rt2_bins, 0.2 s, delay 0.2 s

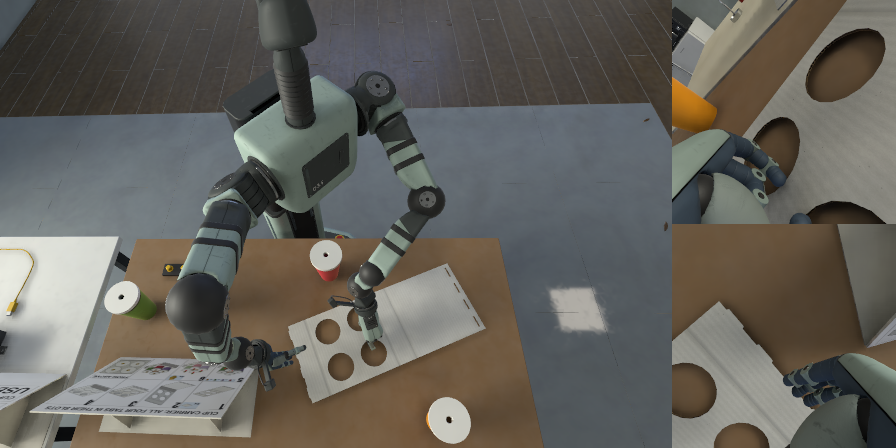R 333 -339 116, 35 79 -51, -20 -47 -86, 81, tips 13 -10 103, 18 89 104, 3 89 105, -11 90 102. L 416 -151 2, -1 -1 -100, -91 41 0, 16, tips 14 -19 91, 14 -58 92, 5 -37 54, -8 -34 49. Base. Camera 555 -338 1106, -38 31 -87, 70 72 -5

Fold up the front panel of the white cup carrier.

0 127 128 107 128 128 128 0 128 128 128 128 128 128 128 128 128 128 128 128 128 128 128 128 128 128 251 128 128 128 128 128 128 128 128 128 128 128 128 128 128 128
